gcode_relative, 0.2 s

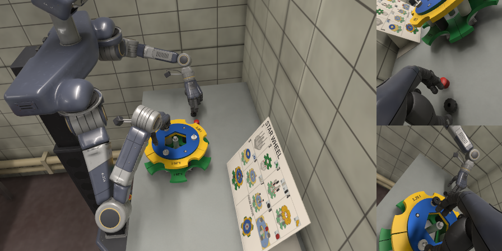R 257 -96 238, 1 7 -100, 11 99 7, 63, tips 15 8 124, 24 85 125, 6 86 125, -10 40 65, -21 40 58. L 396 258 62, 1 0 -100, -26 97 0, 48, tips 15 -15 125, 24 -78 125, 6 -78 125, -10 -40 66, -21 -39 60. Base. Camera 396 -831 974, -2 72 -69, 100 -4 -7

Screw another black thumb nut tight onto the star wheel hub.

T1 G91 G1 X7.4 Y-44.0 Z14.6 A1.3 B-0.3 C-3.9 S63.3
T2 G91 G1 X0.5 Y0.2 Z-2.3 A0.0 B0.0 C0.0 S48.1
